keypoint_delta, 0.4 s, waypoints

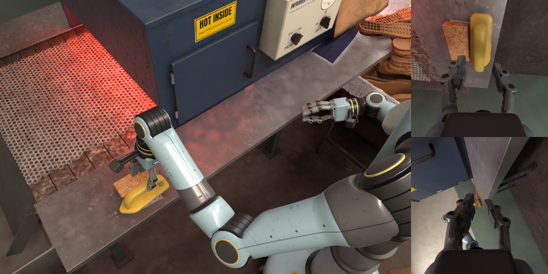R 346 887 744, -97 23 1, 22 93 -29, 20. L -175 809 445, -22 97 -9, 61 7 -79, 50. Camera 934, 0 81 59, 100 0 0

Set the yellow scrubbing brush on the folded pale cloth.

R500499500500503500500503500 L580453487496516531464472561
